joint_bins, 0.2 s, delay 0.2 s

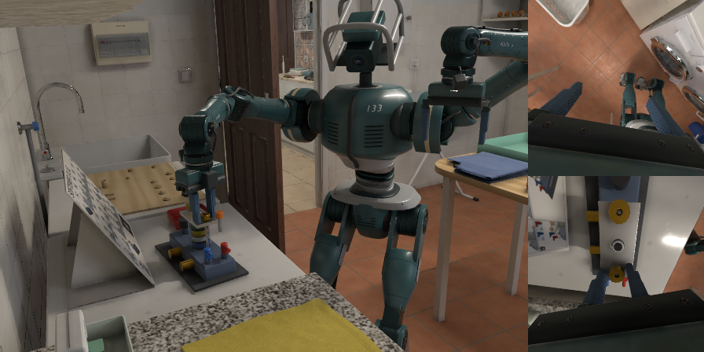R joints 107 12 -120 41 -59 86 125, 629 -177 995, 0 0 -100, -98 20 0, 33. L joints -1 126 29 114 134 -96 36, 319 313 1157, 0 0 -100, 0 -100 0, 110. Torso joints 354. Base. Camera 1408 499 1411, -80 -52 -30, -53 85 -5

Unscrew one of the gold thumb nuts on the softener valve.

125 130 137 128 120 131 41 38 128 128 128 128 128 128 128 255 128 128 128 128
